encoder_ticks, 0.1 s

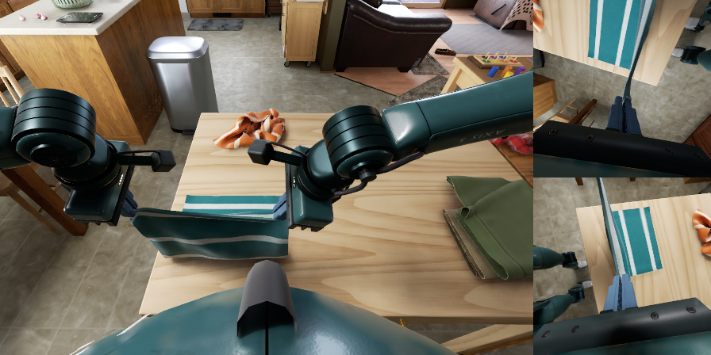R joints 103 34 -108 129 -105 56 8, 360 -25 1054, 21 34 -92, 98 -1 22, 3. L joints 83 61 -84 136 73 -96 -16, 361 236 1063, 22 13 -97, -97 1 -22, 3. Torso joints 495. Base. Head 0 48. Camera 108 0 1421, 67 0 -74, 0 -100 0
3219,2431,815,3515,858,2688,2143,3,2998,2746,1088,3596,2880,955,1864,3,495,0,0,2048,2048,2594

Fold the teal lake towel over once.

3195,2424,789,3534,828,2673,2178,0,2967,2754,1065,3619,2864,966,1883,6,495,0,0,2048,2049,2593
